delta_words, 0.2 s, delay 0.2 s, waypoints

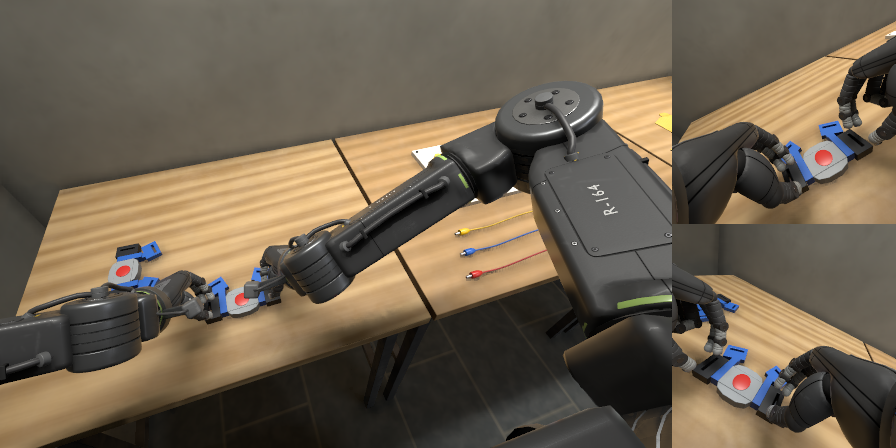R -114 496 301, -29 95 -9, -33 -1 95, 20, tips 13 23 105, 20 56 105, 5 55 105, -9 34 55, -18 33 50. L -217 497 263, 30 95 11, 33 0 -94, 20, tips 13 -23 105, 20 -56 106, 5 -56 105, -8 -34 55, -17 -33 50. Base. Camera 1353, 0 74 67, 100 0 0

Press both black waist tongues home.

R right 1 up 8 tipaway 0 open 1t500500500i500500500m500500500r500500501l500500500 L left 2 up 8 tipaway 0 open 1t500500500i500500500m500500500l500500500 B500500500
